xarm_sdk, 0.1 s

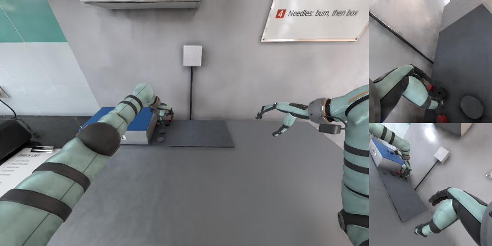R 514 -270 187, 20 26 -94, 86 41 30, 62, tips 13 2 105, 18 77 105, 3 77 105. L 732 113 47, 0 0 -100, -66 75 0, 28, tips 13 -11 104, 13 -67 105, 5 -37 62. Base. Head 1 27. Camera 180 1 446, 79 2 -61, 2 -100 -1
right.set_servo_cartesian([514.4, -269.9, 187.4, 162.6, -8.2, 117.9])
right.set_gripper_position(651)
right.move_thumb(12.7, 2.3, 104.5)
right.move_index(17.7, 76.7, 105.3)
right.move_middle(3.4, 76.6, 105.3)
left.set_servo_cartesian([731.9, 112.7, 47.2, 179.9, -0.1, -138.9])
left.set_gripper_position(295)
left.move_thumb(12.7, -11.3, 104.5)
left.move_index(13.0, -67.3, 105.0)
left.move_middle(5.3, -36.5, 62.4)
base.move(0.0, 0.0, 0.0)
head.move(1.4, 27.1)

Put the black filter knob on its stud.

right.set_servo_cartesian([514.6, -269.9, 187.3, 162.6, -8.2, 117.8])
right.set_gripper_position(655)
right.move_middle(3.6, 77.2, 105.3)
left.set_servo_cartesian([732.0, 112.8, 47.3, 179.9, -0.1, -139.0])
left.set_gripper_position(300)
left.move_thumb(12.6, -11.5, 104.5)
left.move_index(13.0, -66.6, 105.0)
left.move_middle(5.3, -36.6, 62.7)
head.move(1.5, 27.2)
